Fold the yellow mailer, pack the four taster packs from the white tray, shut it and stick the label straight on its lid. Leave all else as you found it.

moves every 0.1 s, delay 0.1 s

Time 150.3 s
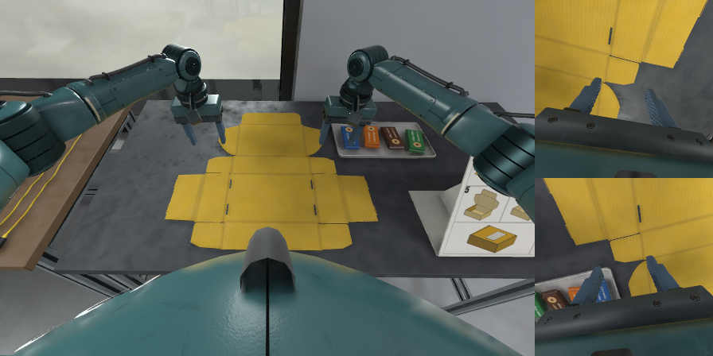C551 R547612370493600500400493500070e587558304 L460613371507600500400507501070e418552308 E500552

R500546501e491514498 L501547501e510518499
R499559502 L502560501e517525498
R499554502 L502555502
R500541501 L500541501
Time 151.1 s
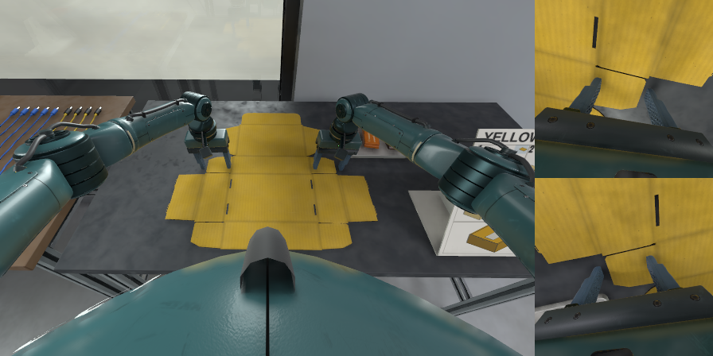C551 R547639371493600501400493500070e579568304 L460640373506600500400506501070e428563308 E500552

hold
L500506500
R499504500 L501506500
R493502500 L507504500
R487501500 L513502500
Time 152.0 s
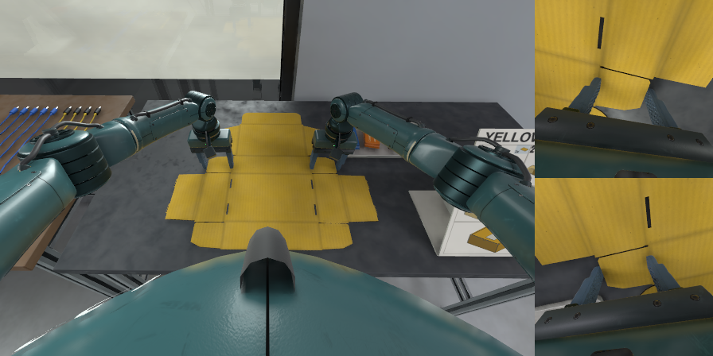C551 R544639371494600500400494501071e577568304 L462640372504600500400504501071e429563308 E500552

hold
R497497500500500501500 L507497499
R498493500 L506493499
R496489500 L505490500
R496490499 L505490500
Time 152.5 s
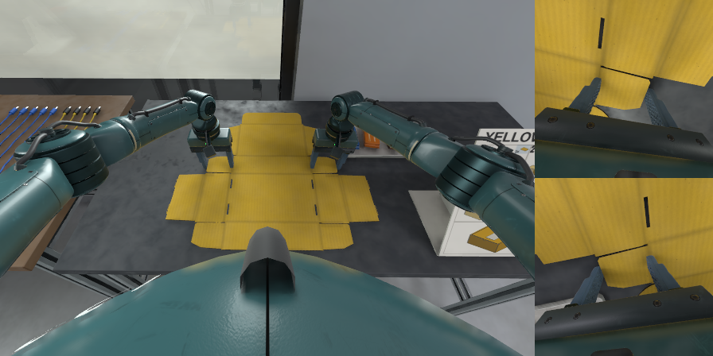C551 R545637371494600500400494501071e578567304 L463638372505600500400505501071e428562307 E500552

R497498500 L504498500
R499506500 L502505500
R501506500 L500506499
R502502500 L498502500
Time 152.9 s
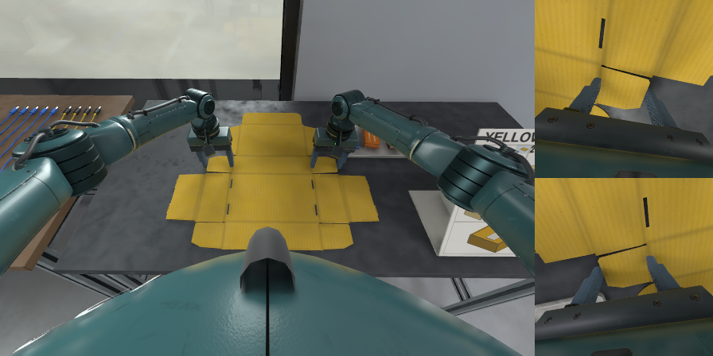C551 R545638371494600500400494501070e578568303 L463639372506600500400506501070e428563307 E500552

R502502500 L498503500
R501506500 L499506500
R498505500 L503505500
R495501500 L505502500
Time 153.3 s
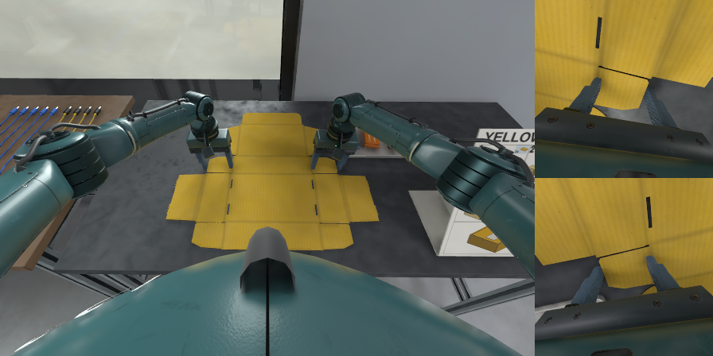C551 R545639371494600500400494501070e578568304 L462640372506600500400506501070e428564308 E500552

R494496500 L506497500
R495489500 L507490500
R494482501 L508483500
R492479500500500503500 L510479499500500497500
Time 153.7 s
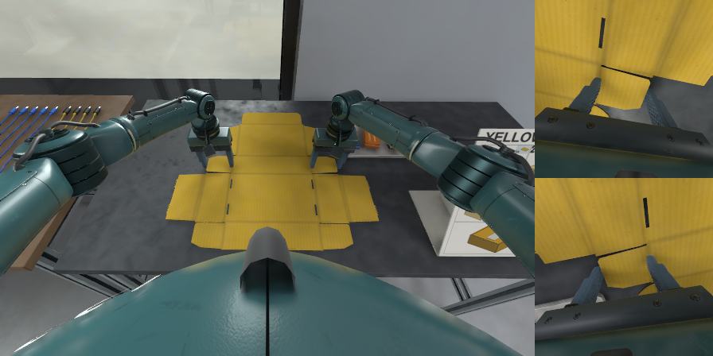C551 R544635371494600500400494501071e579567304 L463636372506600500400506501071e427562308 E500552

R489478500500500509500 L512478499500500491500e488491500
R486478500500500516500 L514478500500500483500
R483481500501499521500 L518481500500501478500
R481486500500499523500 L520486499500501477500
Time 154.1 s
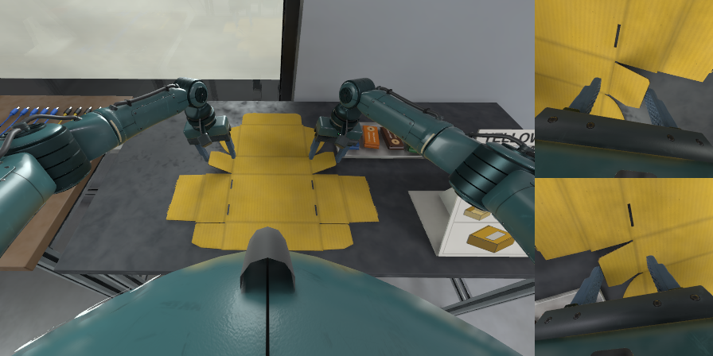C551 R540627371477597500403477501070e583566302 L467628372524597500403524501070e421561307 E500552

R483491500500500523500e509507493 L517490500500500477500
R484493500500500523492e507508494 L515493500500500478492
R484493500500500520500 L516492500500500480500
R482491501500500516488 L519491500500500483489
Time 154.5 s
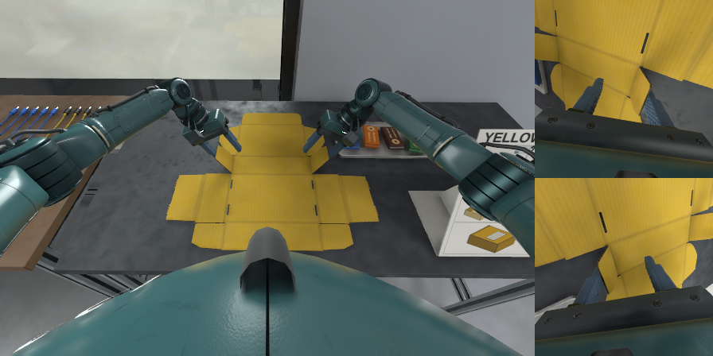C551 R533623371448585500415448501062e586569300 L474624372552585500415552501062e418565304 E500552

R479494501500500513500 L520495500500500487500
R478501500500500510491 L522501499500500490491
R478509499500500506500 L523508499500500494500
R479514500 L522513500
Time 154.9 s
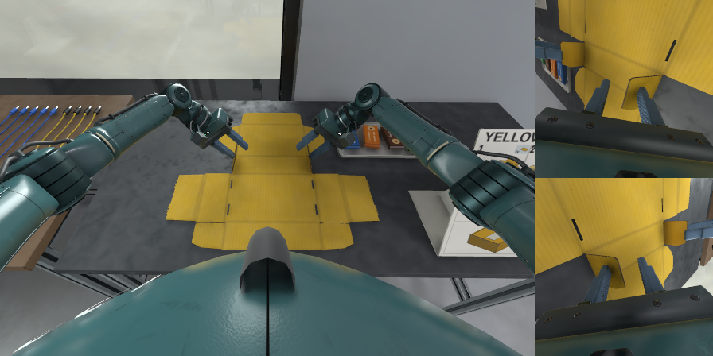C551 R525623371436577500423436501044e582572299 L483624372564577500423564501045e421569303 E500552

R481517500 L519517500
R484518500 L516519500
R489517500 L511517500
R493514500 L507514500
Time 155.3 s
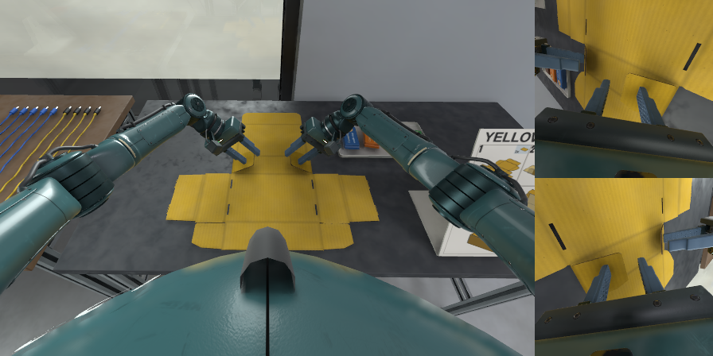C551 R518630371436577500423436501044e576575300 L490631372564577500423564501045e429571304 E500552

R496508500 L504508500
R498500500500500499525 L501500500500500501525
R500481500500500495500 L500481500500500505500e490487504
R503463498500500491500 L497463497500500509500
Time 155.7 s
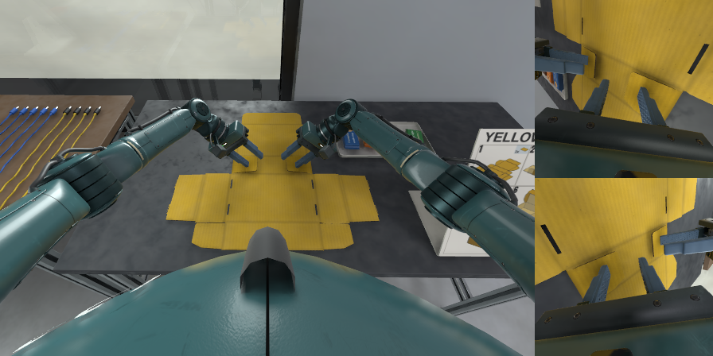C551 R517629371438579500421438501056e576574300 L491630371562579500421562501056e429570304 E500552

R509461485500500489500 L490461485500500512500
R515473470500500488500 L484473470499500513500
R519489458500500488500e542496484 L480489459499500513500
R522499453500500488500 L477499454500500512500
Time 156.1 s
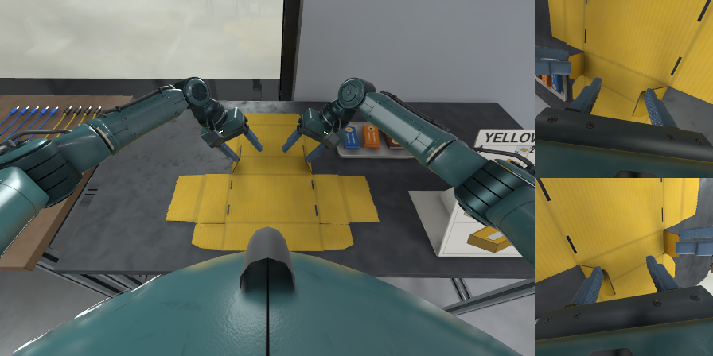C551 R522617361452588501412452501069e590570297 L485619361547588500412547500070e414564303 E500552

R529506455499500488500 L470506457500501512500
R536508463499500488500 L464509464499501512500e468492484
R545511477499499488500 L456512478499500512500e474491486
R552514489499499487500 L449513490499500512500e478492487
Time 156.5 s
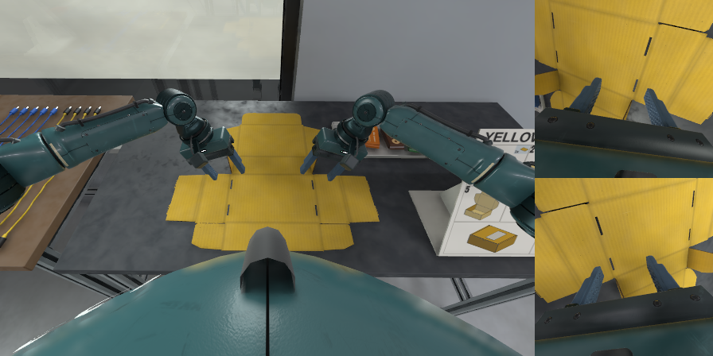C551 R537620346469595501405469501069e604568289 L471622347531595500405531501070e399561296 E500552

R555515496499500487500 L445514497500500513500e481493488
R554514497499500487500 L445514499500500513500
R555513497499500488500 L445513498500500513500
R551512497500500489500 L449512498500500511500
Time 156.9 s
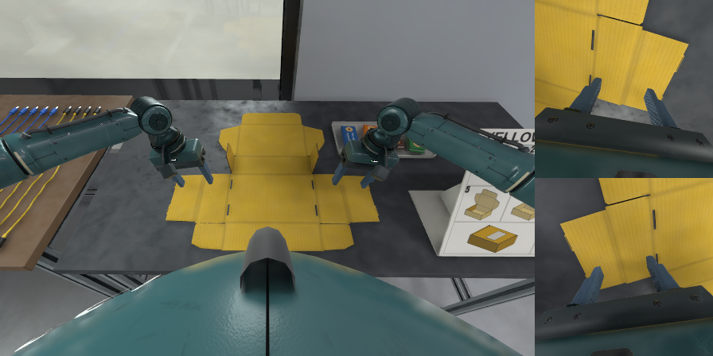C551 R559626344486599500401486501069e611565283 L448627345513599500401513501070e392558290 E500552

R533508498500500492500 L467508498499500507500
R511502499 L488503500
L499500500500500501500
hold
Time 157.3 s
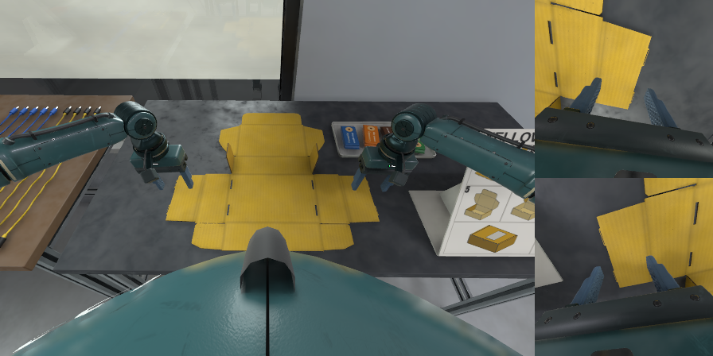C551 R568628343493600500400493501069e613565281 L439629345507600500400507501070e390558288 E500552

R500500500
R500503500 L501503500
R499518500 L503518499
R498532499 L505533496
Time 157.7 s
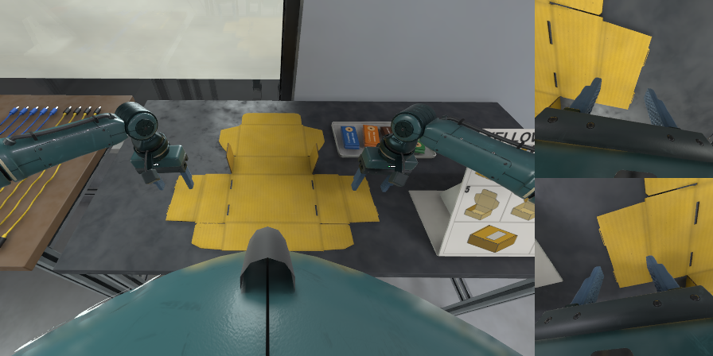C551 R568630344493600500400493501069e613566281 L440632345507600500400507501070e390559289 E500552

R497531499 L506531496
R496518500 L505517499
R493507500 L507506500
R490502500 L510504500
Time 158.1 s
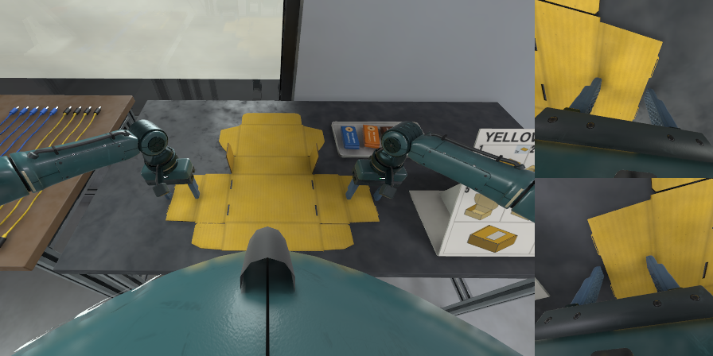C551 R566639344494600500400494501070e610569282 L441640344506600500400506500070e393563289 E500552

R490502500 L511504500
hold
hold
hold
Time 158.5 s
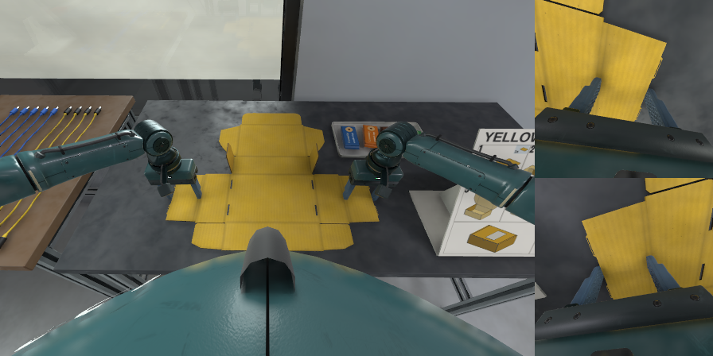C551 R565639343495600500400495501070e610570283 L442640344504600500400504500071e394563290 E500552

R497497500 L507498499e498495500
R497492500 L506492499e497494500
R496488500 L506488500
R495489500500499502500 L506489499
R496498500 L504498500
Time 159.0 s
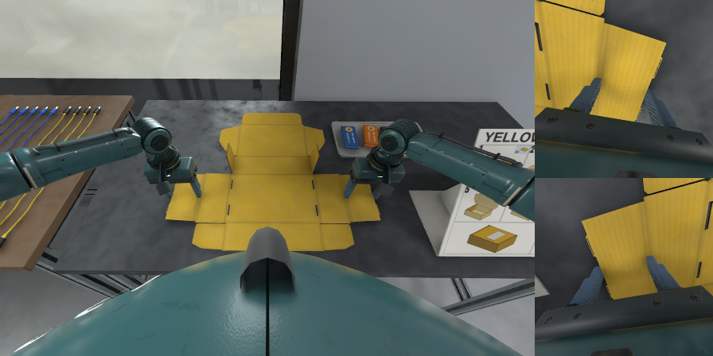C551 R565636343495600500400495501070e610568282 L443637344505600500400505500070e393561290 E500552

R498506500 L502506500
R501506500 L500506500
R502503500 L498503500
R502503500 L497503500
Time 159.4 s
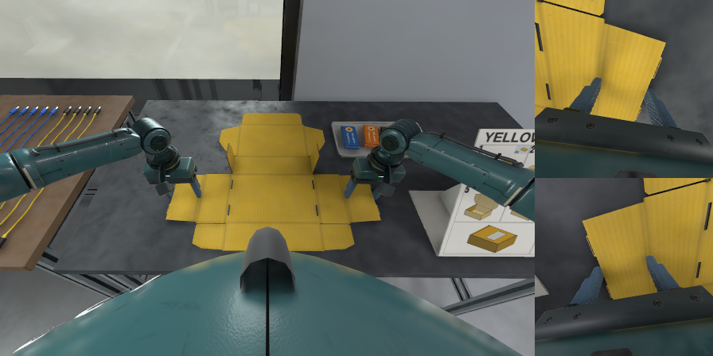C551 R566637343493600500400493500070e610569282 L443638344506600500400506501070e393562289 E500552

R501506500 L498506500
R498505500 L502505500
R495501500 L506501500
R495493500e501495503 L506494500
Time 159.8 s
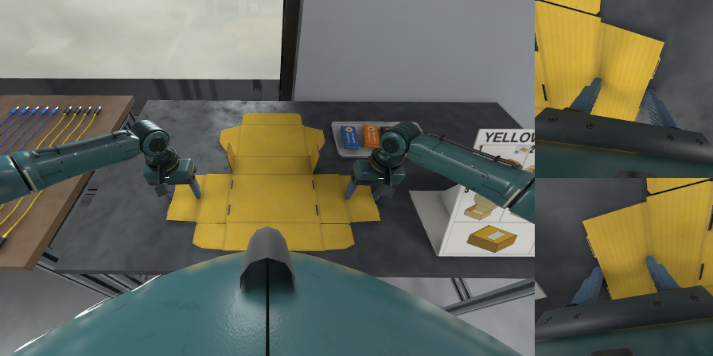C551 R566639343493600500400493500070e610570282 L442640344506600500400506500070e393562290 E500552

R497484500 L505485500
R495477500 L506477500
R492475500 L508474499
R489472500 L511472500
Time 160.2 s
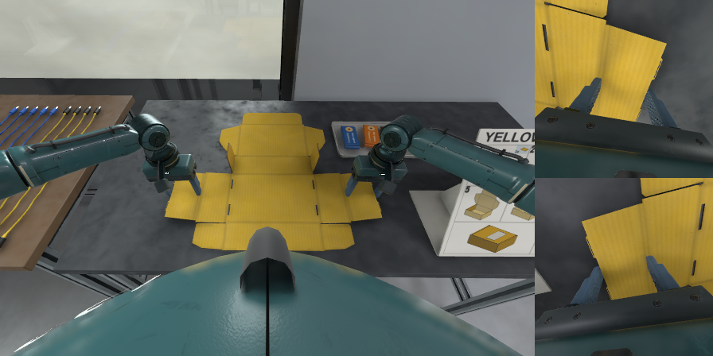C551 R565632343494600500400494500070e611566283 L443633344506600500400506500070e392559290 E500552

R486471500 L514471500
R481469500 L519470500
R477469500 L523469499e507487511
R472469501 L528468499
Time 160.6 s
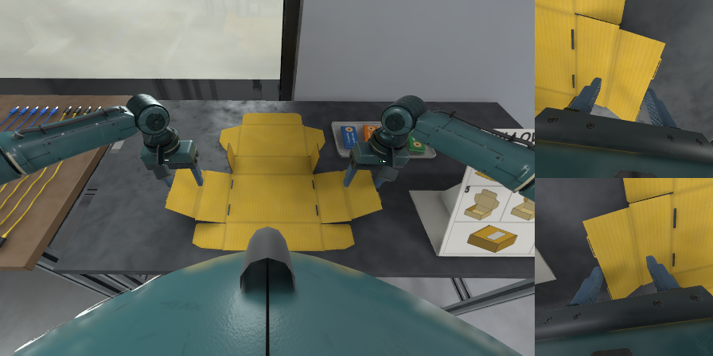C551 R559620343494600500400494500070e610563286 L449621344506600500400506500070e393555293 E500552

R468470500 L532470500
R463472500 L537472500
R461477500 L539476500
R460483500 L541482499
